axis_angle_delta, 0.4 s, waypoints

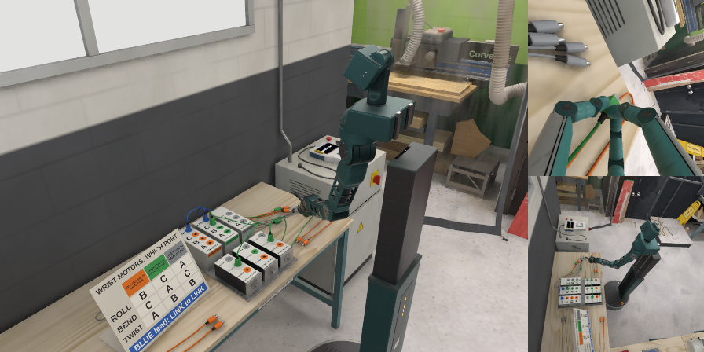R 446 -365 63, 3 -82 -57, -84 -32 43, 12, tips 0 -20 152, -4 -2 146, -17 10 152. Base. Camera -476 1187 1252, 56 -68 -48, -78 -63 -2

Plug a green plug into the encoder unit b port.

position: 2.1 2.0 2.2; rotation: -0.47 0.52 0.71 12.8; gripper: 0.0; thumb: -0.1 1.6 -0.8; index: -0.1 -0.1 -0.1; middle: 1.8 -1.5 -1.2
base: 0.0 0.0 0.0
